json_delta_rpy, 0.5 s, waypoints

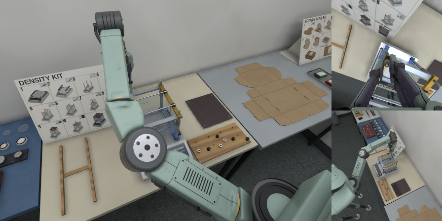R 813 61 1081, 0 0 -100, 16 -99 0, 12. Base. Camera 325 251 1542, 50 -41 -76, -62 -79 1

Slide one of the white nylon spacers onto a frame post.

{"arm": {"position": {"x": 0.0, "y": 0.0, "z": -8.0}, "rotation": {"roll": 0.3, "pitch": 0.0, "yaw": 0.0}, "grip": 0.00}, "base": {"forward": 0.4, "left": 0.3, "turn_left": 0.0}}
